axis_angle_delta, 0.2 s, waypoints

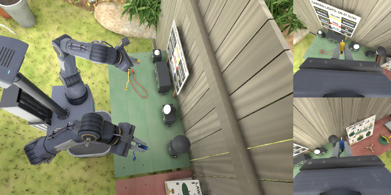R 493 -339 616, 70 -25 -66, -34 -94 0, 14. L 496 72 580, 65 26 -71, 37 -93 0, 14. Base. Camera 471 -425 1315, 8 38 -92, 100 -9 5

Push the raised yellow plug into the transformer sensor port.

right position: 0.0 0.0 0.0; gripper: 0.0
left position: 0.0 0.0 0.0; gripper: 0.0
base: 0.0 0.0 0.0
